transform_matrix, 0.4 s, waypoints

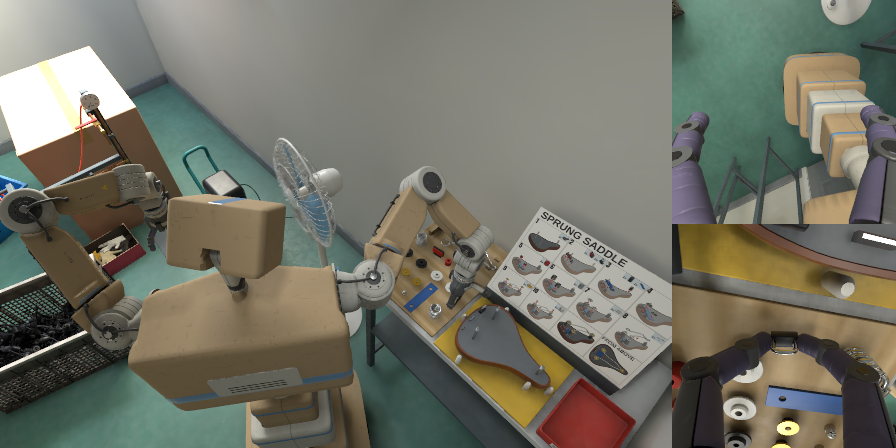R 147 -574 35, 0 0 -100, -66 76 0, 18, tips 0 -17 145, 0 17 146. L 331 238 287, 0 0 -100, 0 -100 0, 126, tips 0 75 146, 0 -74 147. Base. Camera -432 -192 1203, 63 -3 -77, -13 -99 -7
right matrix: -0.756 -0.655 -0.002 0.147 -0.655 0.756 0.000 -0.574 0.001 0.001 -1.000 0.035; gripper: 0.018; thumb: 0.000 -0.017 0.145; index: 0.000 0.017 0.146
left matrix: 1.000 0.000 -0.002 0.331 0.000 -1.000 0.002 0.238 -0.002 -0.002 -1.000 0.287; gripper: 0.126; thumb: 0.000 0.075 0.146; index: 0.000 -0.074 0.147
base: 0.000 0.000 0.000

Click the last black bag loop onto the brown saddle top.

right matrix: -0.772 -0.635 -0.004 0.127 -0.635 0.772 0.001 -0.571 0.002 0.003 -1.000 0.070; gripper: 0.003; thumb: 0.000 0.003 0.137; index: 0.000 -0.013 0.130
left matrix: 1.000 0.000 -0.001 0.331 0.000 -1.000 0.001 0.238 -0.001 -0.001 -1.000 0.287
